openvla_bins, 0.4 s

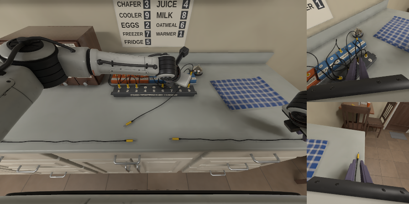R 578 127 415, 70 46 54, -1 77 -64, 17. L 140 -104 571, 40 1 92, 83 43 -36, 9. Base. Head 0 50. Camera 449, 0 -64 -77

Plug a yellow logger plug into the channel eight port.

128 128 128 128 128 128 33 128 128 129 128 128 128 0 128 128 128 128 128
